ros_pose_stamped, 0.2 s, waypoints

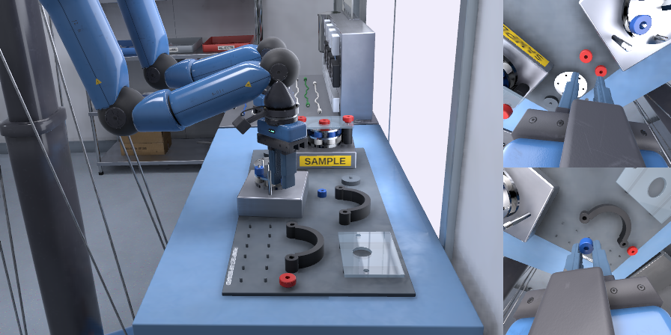R 489 -230 146, 0 -1 -100, 68 -73 1, 21. L 464 96 123, 0 0 -100, -83 -56 0, 28. Base. Camera 509 -1213 560, -8 93 -37, 100 6 -5
right_pose: {position: {x: 0.4892, y: -0.2300, z: 0.1460}, orientation: {x: 0.930, y: 0.367, z: -0.001, w: 0.003}}
right_gripper: {position: 0.0205}
left_pose: {position: {x: 0.4642, y: 0.0965, z: 0.1228}, orientation: {x: 0.884, y: -0.468, z: 0.000, w: 0.002}}
left_gripper: {position: 0.0277}
base: {forward: 0.0000, left: 0.0000, turn_left: 0.000}

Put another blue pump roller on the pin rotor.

right_pose: {position: {x: 0.4775, y: -0.1760, z: 0.1552}, orientation: {x: 0.879, y: 0.477, z: -0.001, w: -0.001}}
right_gripper: {position: 0.0127}
left_pose: {position: {x: 0.4647, y: 0.0960, z: 0.1198}, orientation: {x: 0.884, y: -0.468, z: 0.001, w: 0.000}}
